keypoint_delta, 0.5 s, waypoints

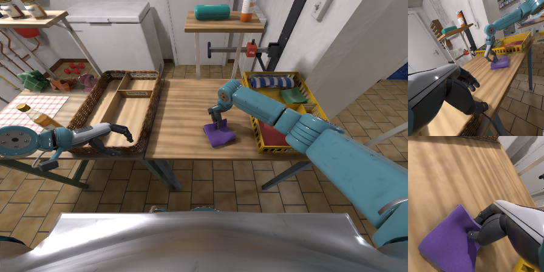R 70 546 412, 14 92 -36, -36 39 85, 4, tips 16 36 124, 21 53 125, 4 55 125. L -282 420 229, 40 92 -2, -51 20 -84, 41, tips 15 -19 125, 21 -75 125, 4 -75 125. Base. Head 0 57. Camera 583, 0 84 54, 100 0 0

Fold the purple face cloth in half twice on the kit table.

R508499481485518539488508533t501512496i499493497m500498499 L500500500503500505497502498t500499501i500500500m500500500 B501500500 E502498
